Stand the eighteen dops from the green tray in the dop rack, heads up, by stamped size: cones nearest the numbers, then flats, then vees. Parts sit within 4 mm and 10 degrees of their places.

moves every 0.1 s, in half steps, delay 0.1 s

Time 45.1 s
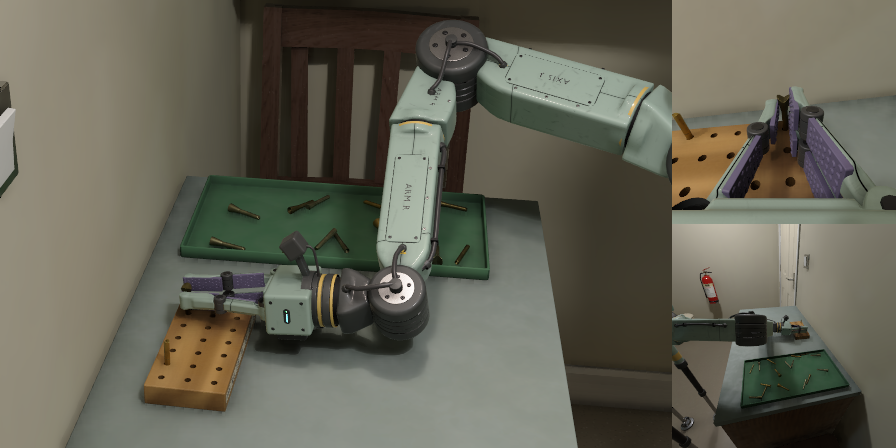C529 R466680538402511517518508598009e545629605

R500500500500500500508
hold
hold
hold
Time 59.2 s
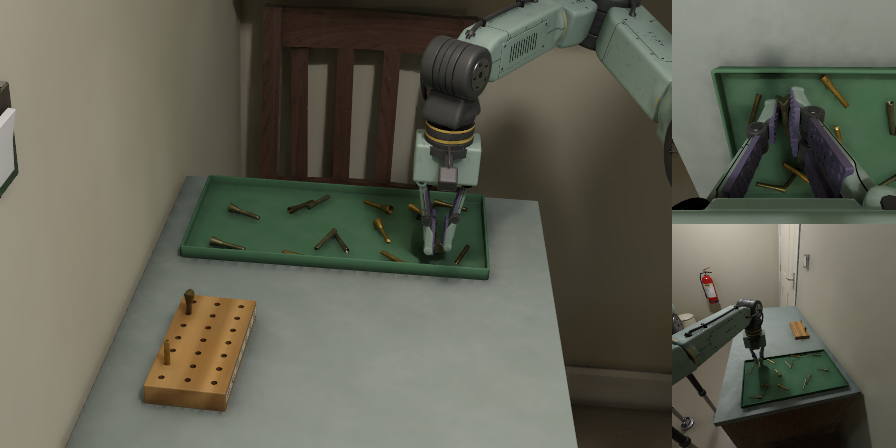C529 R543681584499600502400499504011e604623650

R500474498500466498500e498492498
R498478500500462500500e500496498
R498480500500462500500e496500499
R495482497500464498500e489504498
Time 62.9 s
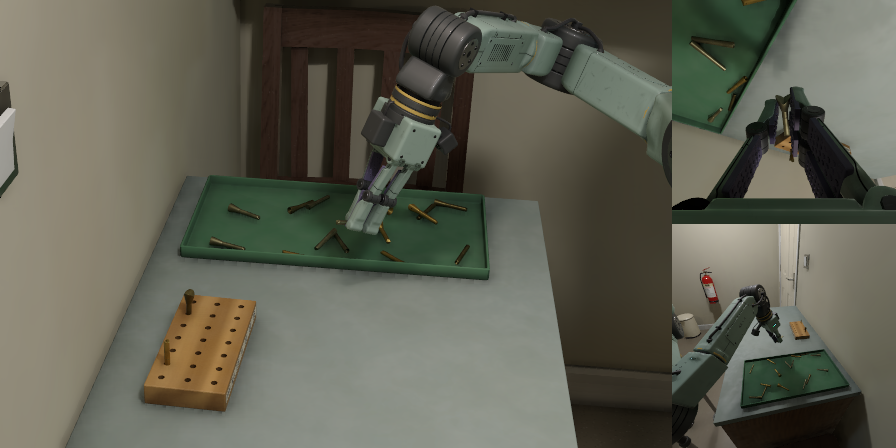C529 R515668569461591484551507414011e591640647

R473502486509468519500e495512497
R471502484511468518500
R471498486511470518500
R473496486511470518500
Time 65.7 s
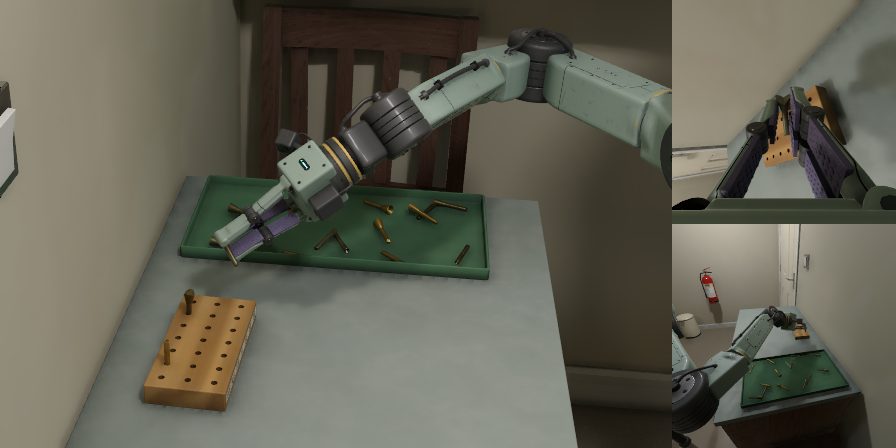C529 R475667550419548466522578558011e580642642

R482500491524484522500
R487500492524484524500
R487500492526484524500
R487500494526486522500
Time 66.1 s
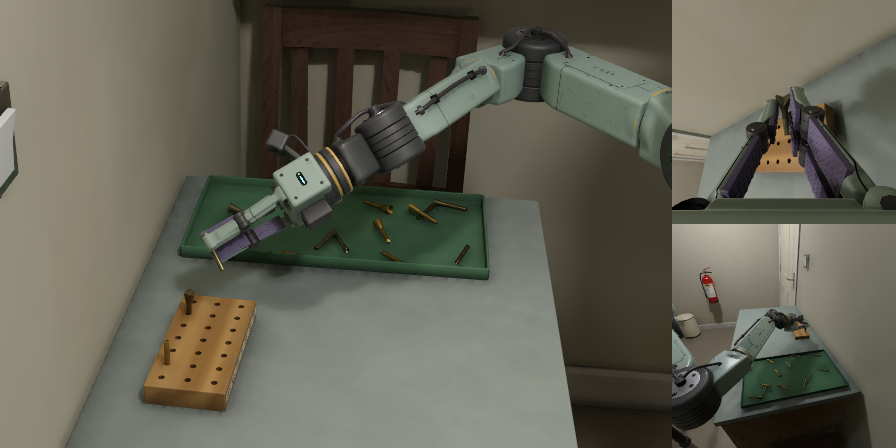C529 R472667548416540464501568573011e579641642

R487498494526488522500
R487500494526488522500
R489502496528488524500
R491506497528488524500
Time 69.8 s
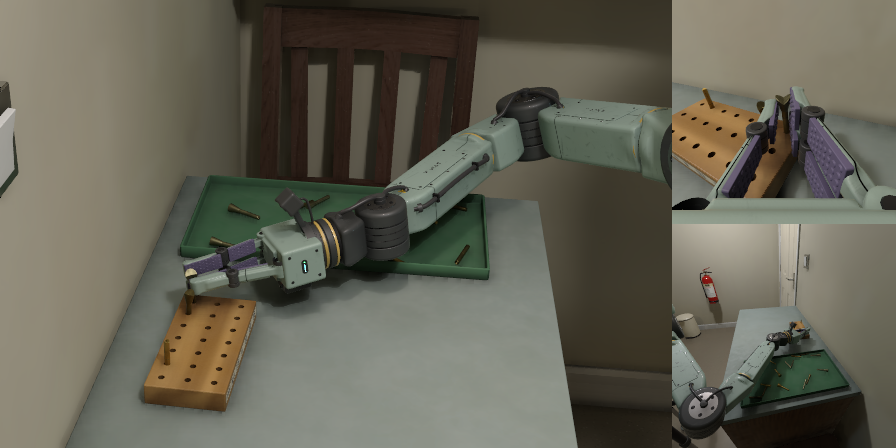C529 R467679546409512461462509592011e581664639

hold
hold
hold
R500500500500500500515
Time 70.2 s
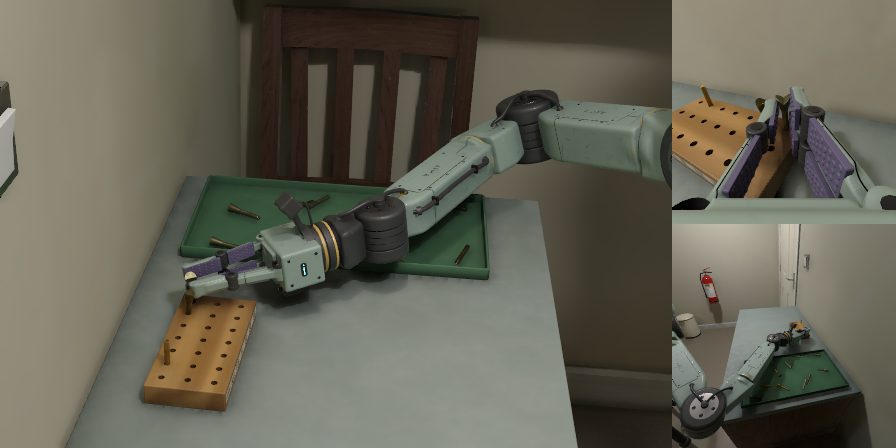C529 R467680546409512461462509592011e581665639

R500500500500500500509
hold
hold
hold
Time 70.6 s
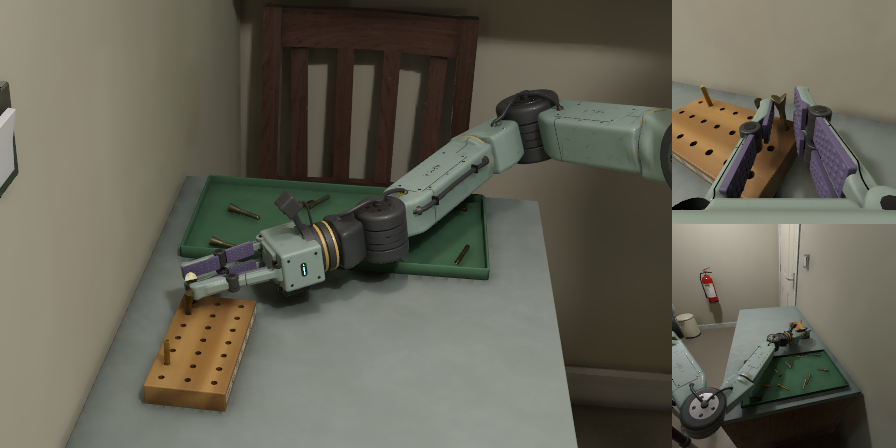C529 R467680546409512461462509592020e581665639

hold
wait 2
R507500503
R517498507
R522486511
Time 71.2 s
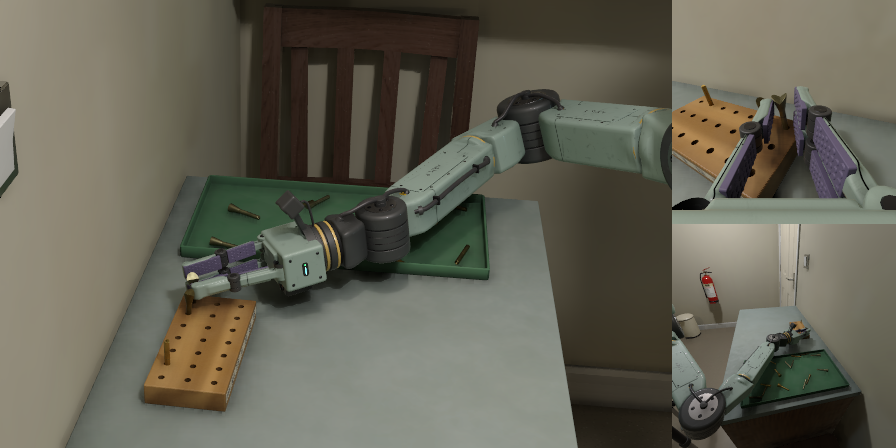C529 R468680546409512461462509592020e583665639

R522468511
R517466507
R509482503
hold
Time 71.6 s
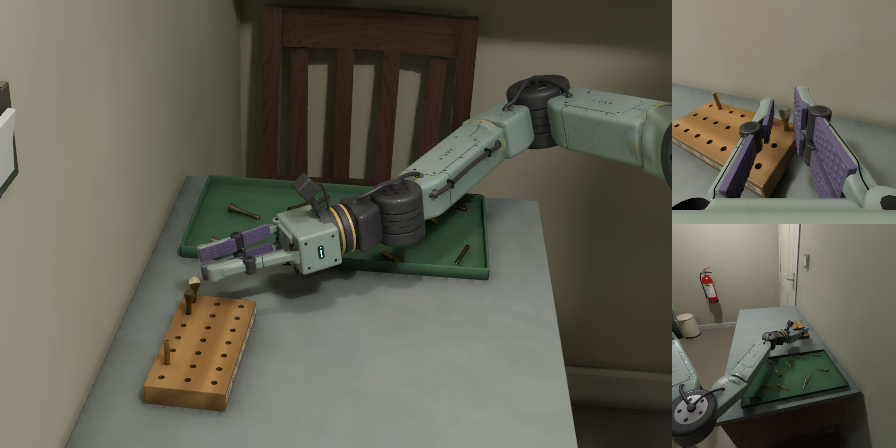C529 R472675548409512461462509592020e585660642

hold
R500490500508504497497
R500480500513508492500
R502474502514514486500
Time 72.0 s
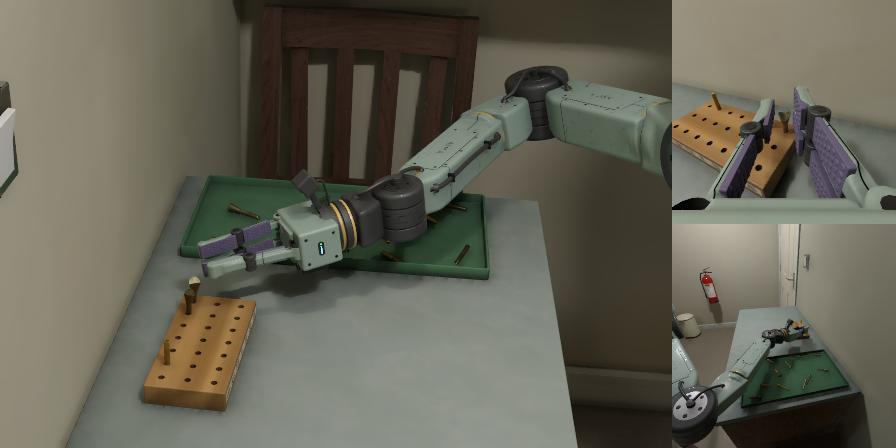C529 R472673548408516464465505593017e582652642

R507474507515520479500
R517478519515524477500
R527482530513526478500
R537486541510526476500
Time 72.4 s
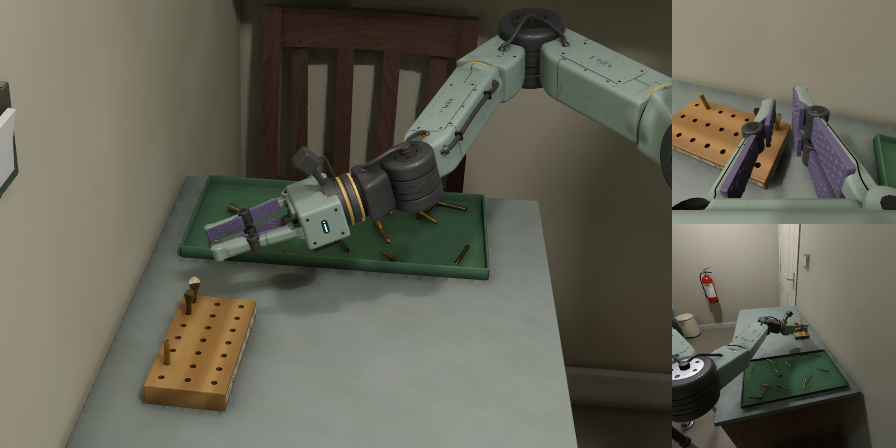C529 R475668552407533482481500598017e577630640

R547492549510526474500e513426496
R554496556510526476500
R561500563508526476500
R565504572506526473500
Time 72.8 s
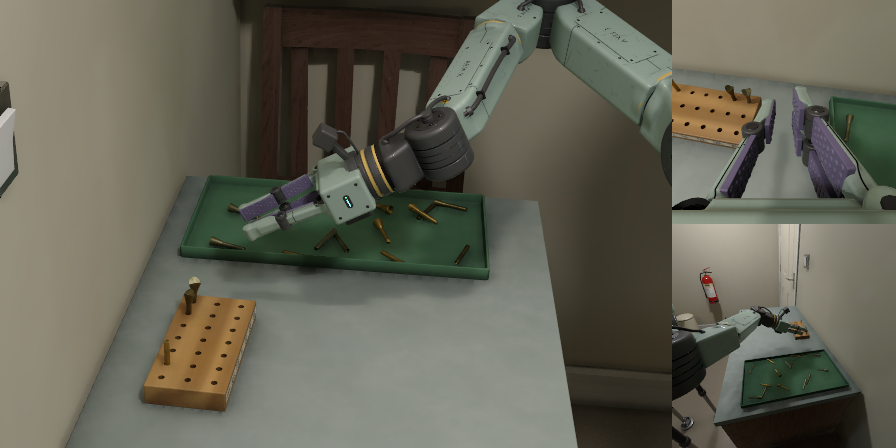C529 R487667564413550502499495600017e582616640

R565504576504526473500e554472518
R570504578501524471500e561498526
R573506577497522472500e569496527
R573504575495520470500
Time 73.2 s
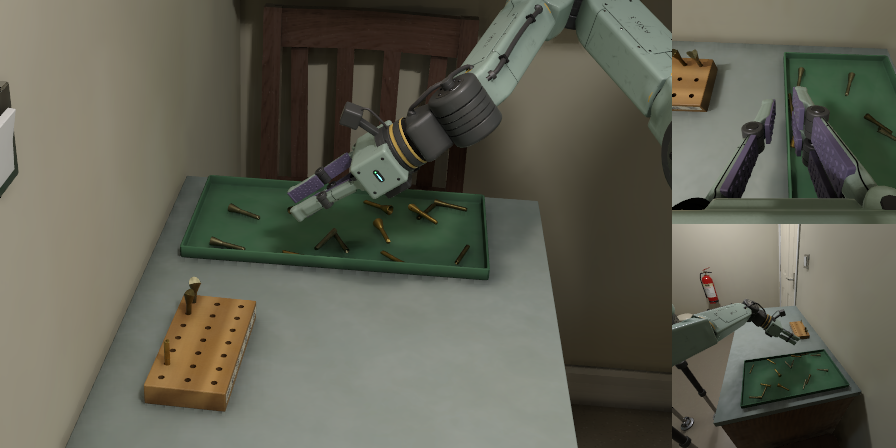C529 R502668580427566516515493599017e596612645

R574502571493520471500
R568500568489520471500
R566500566487518470500
R564502567487518470500
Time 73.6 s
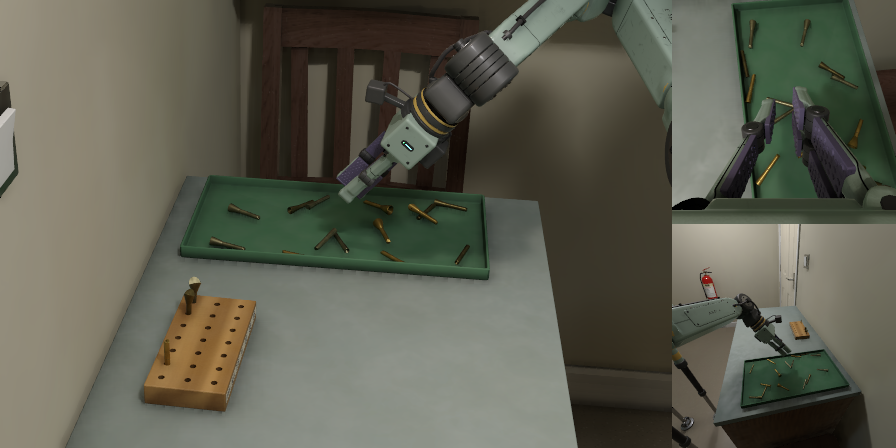C529 R518668594445581520527495596017e613609648

R561506563487520470500
R554508558485520470500
R552510554485520472500
R549516551485522472500e533502501
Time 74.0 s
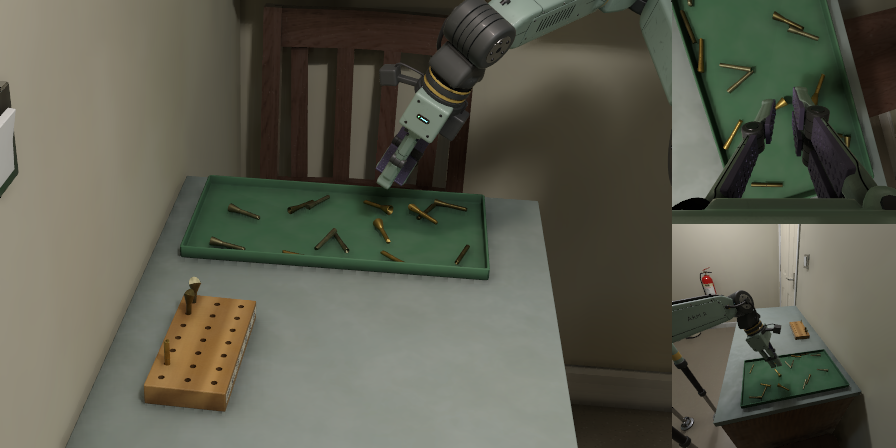C529 R530669607466593517540498592017e624610650

R544524543486522474500e522500500
R534534535489526482500
R527542526490528489500
R514544514495520497500
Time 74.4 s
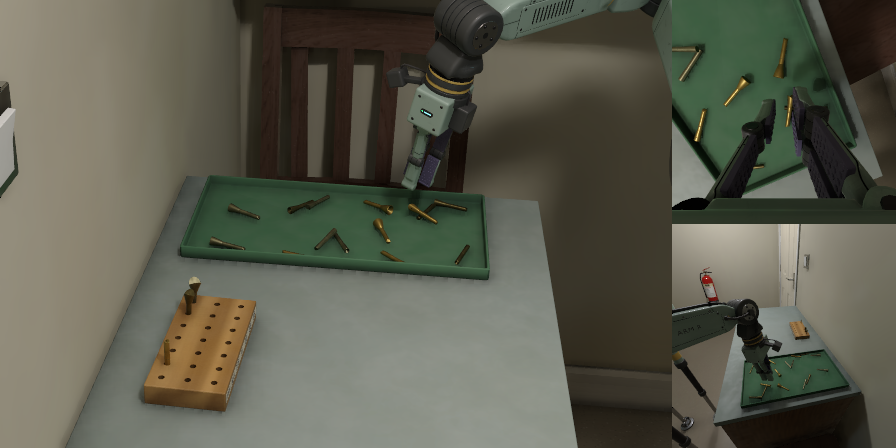C529 R538676614482598512556500583017e628612650

R507538503
R502524498
hold
R500500500
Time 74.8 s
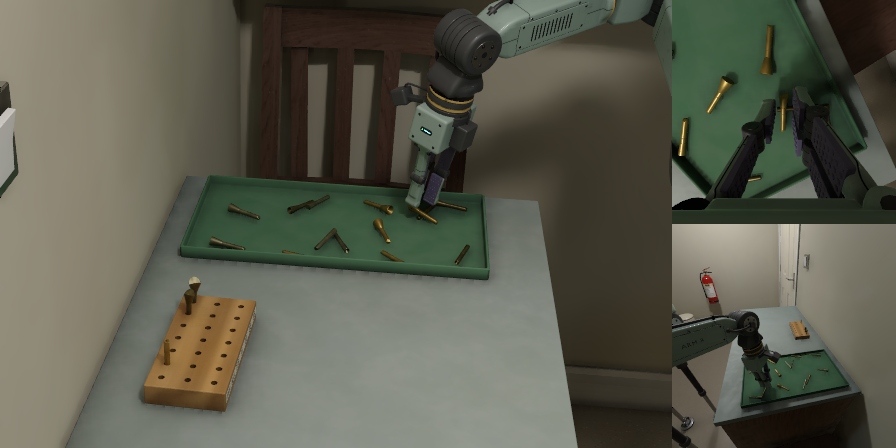C529 R539682614483598513559500581017e628614651

hold
R500502500
R500514498500500498500
R501524496497502496500
R502524498e494504501
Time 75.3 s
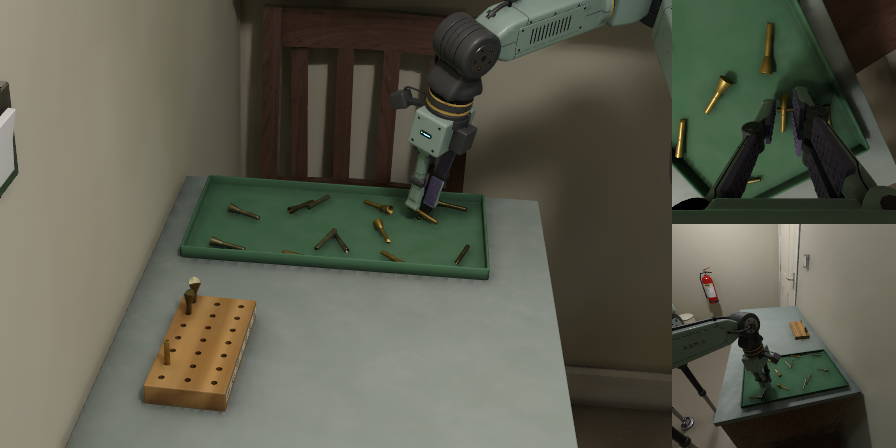C529 R539684614484598512559500581017e627616651

R502516500
hold
hold
hold
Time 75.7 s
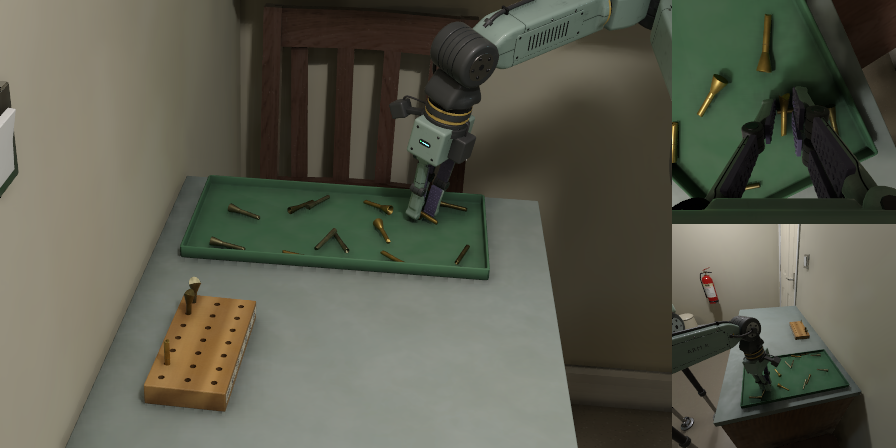C529 R539686614484598512559500581017e627615651

hold
R500502500500500500483
R498502500
hold
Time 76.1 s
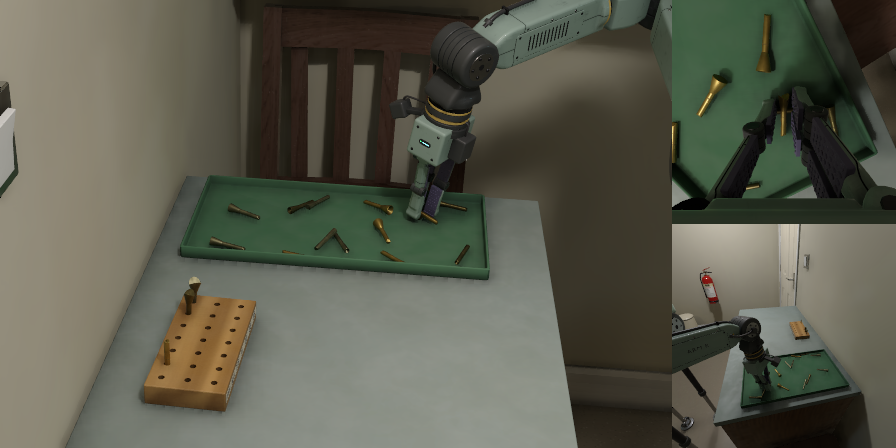C529 R539686614485598512559500580010e627616651

R498502500
hold
hold
hold
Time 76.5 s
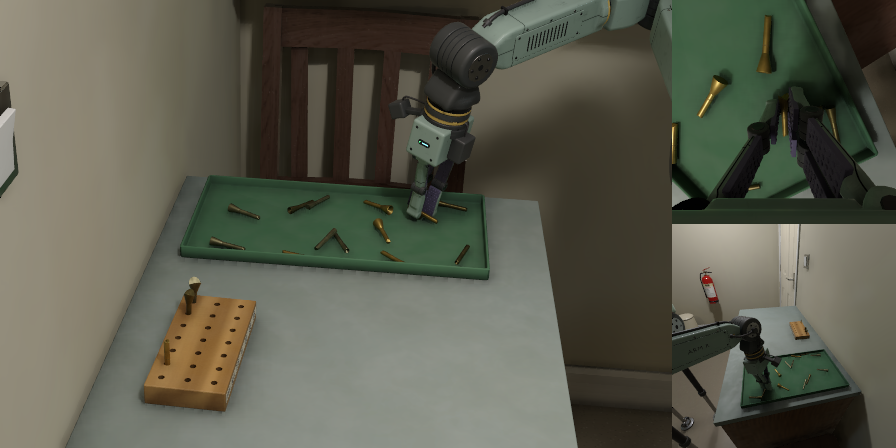C529 R539686614485598512559500581009e627616651

hold
R498478498
R495454493500496502500
R484438478503490506500
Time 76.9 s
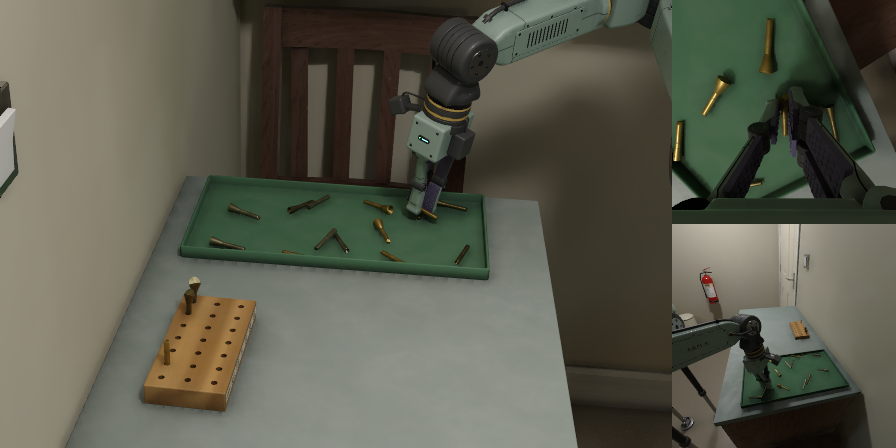C529 R539682613484598512558500581008e627614651

R471434462504486512500e480470491
R452446445505484517500e466474491
R443462434504486524500e454484491
R438478429505488528500e448492492
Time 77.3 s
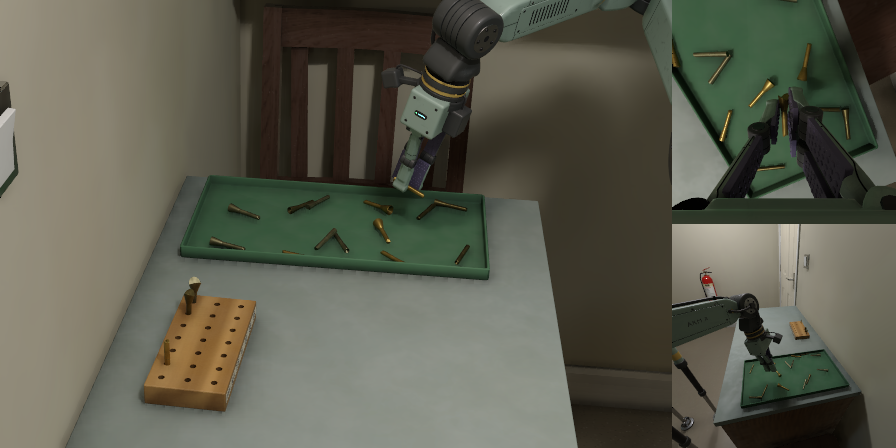C529 R529670603471595513550503587008e620609649

R440484429505488528500e442492491
R439490425505490528500e428514496
R437494425505490528500e418532495
R437498425504492526500e417524485
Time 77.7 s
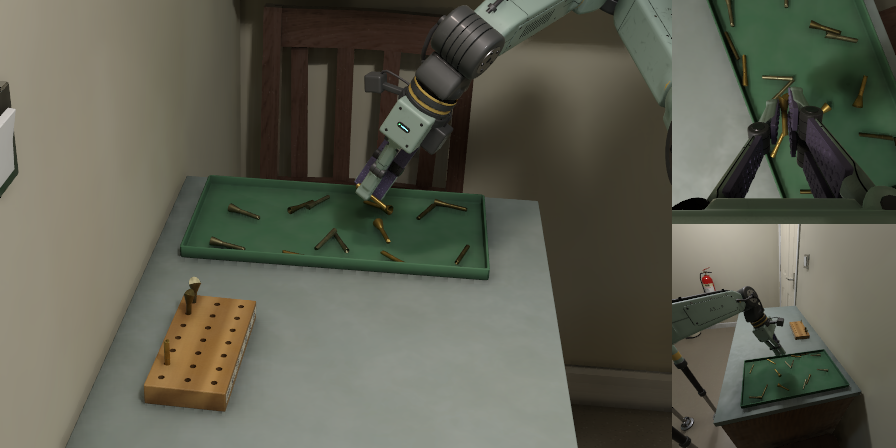C529 R516668587452587514542509591008e605611647

R437498425506492525500
R433498428506492525500
R429496427507492527500
R431496424507492527500
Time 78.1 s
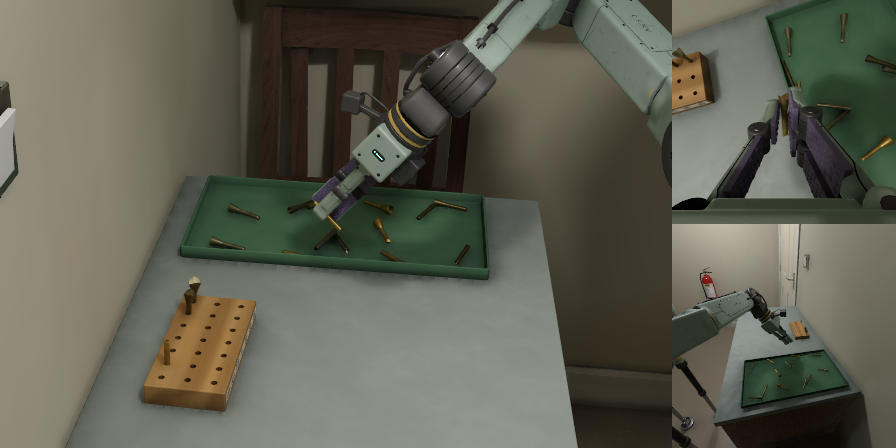C529 R502667571436576514534512593008e586612641

R433494424507492527500
R437496427508494527500
R435500428509494529500
R436500430509492531500
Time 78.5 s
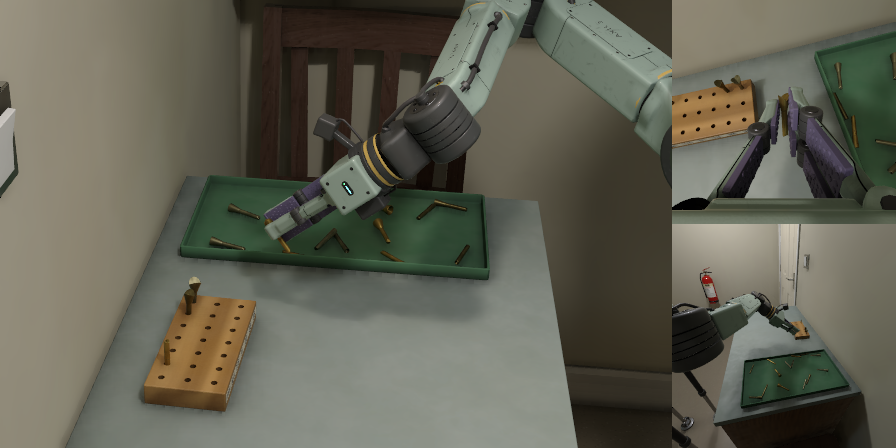C529 R487666555422560515527512596008e568613629

R434498434509492531500
R434500434509494531500e436516433
R437506435511494533500
R444516440514494534500
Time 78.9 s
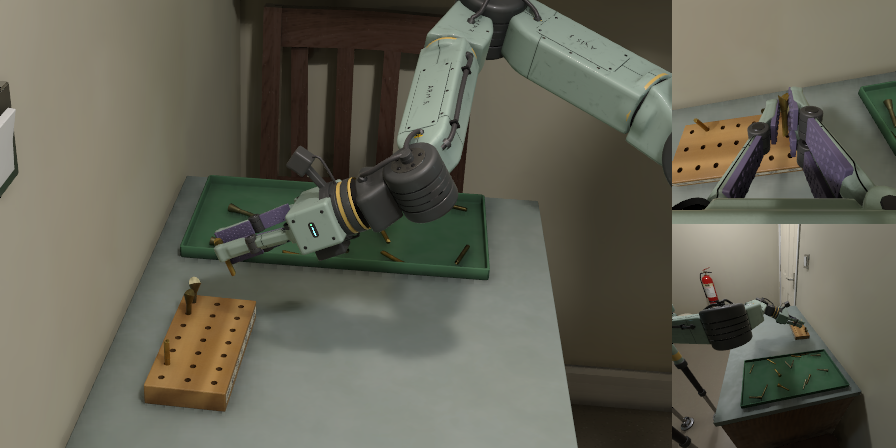C529 R473666540409540514520510598008e554617615

R455524451513494532500
R470532466514496534500
R483534481511496533500
R492534491508498525500
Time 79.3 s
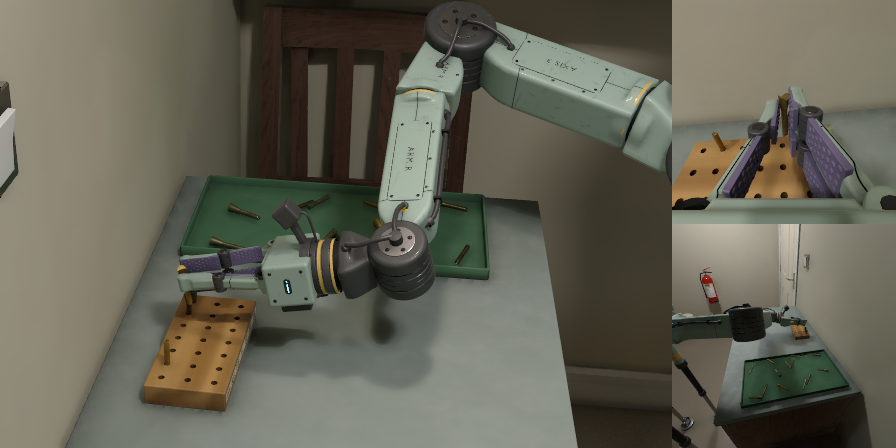C529 R466672532402515514514505599008e545626604

R499526496503500516500
R502514498
hold
hold
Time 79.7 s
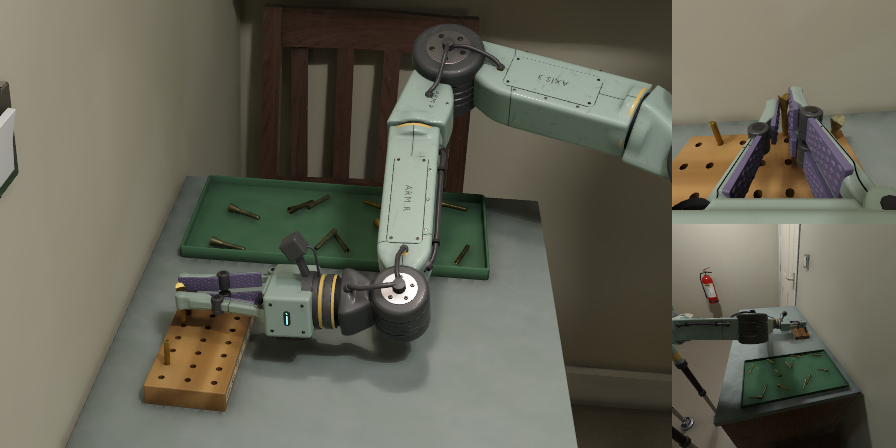C529 R466676531401508514514505599008e543630602

hold
R499508504
R497514507
R499512504
hold
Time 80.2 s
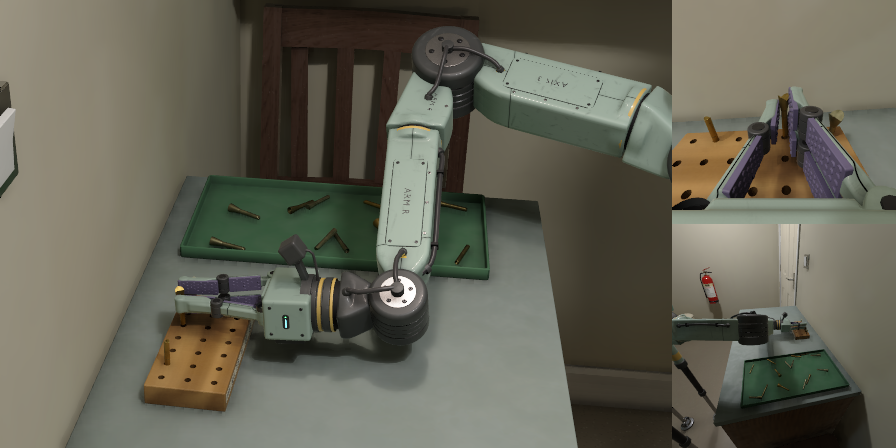C529 R466678532401508514514504599008e543631602

hold
R500502498
R499502496
hold
hold
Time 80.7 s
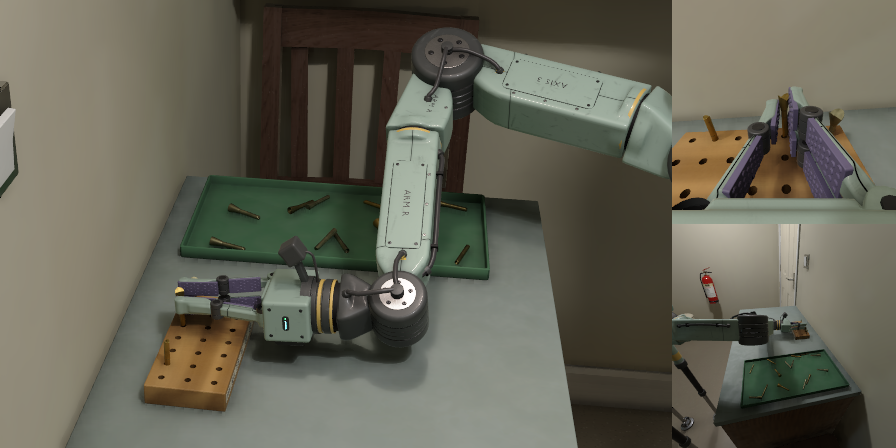C529 R466678532401508514514504599008e543631601

R500500500
hold
hold
hold
R498500502
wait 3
R498502500
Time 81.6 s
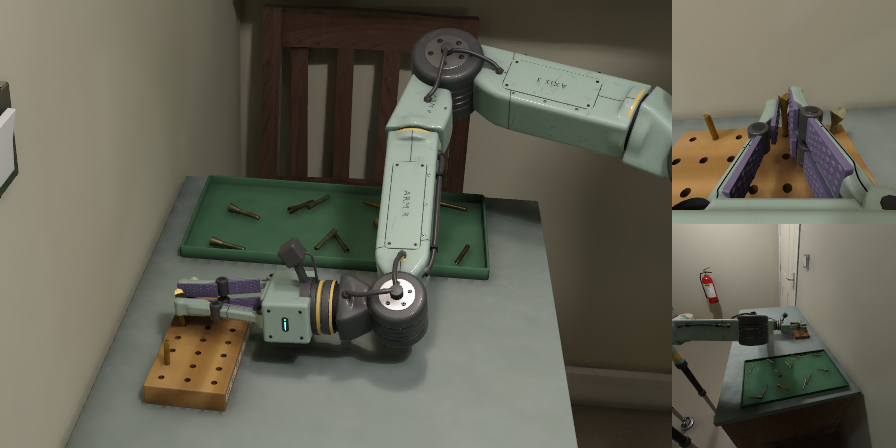C529 R465678532401508514514504599008e543631602

R498504500
hold
hold
hold
R500504500
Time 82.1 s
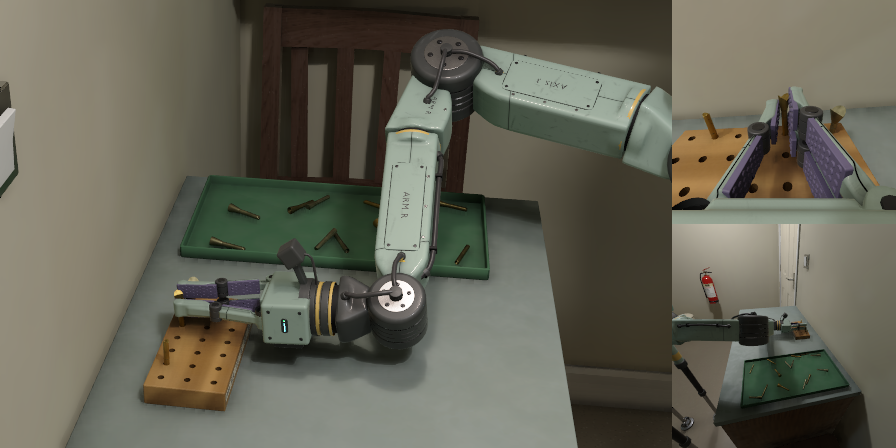C529 R465679532401508514514504599008e543632602

R500506498
R502508498
R502508500
R502506500
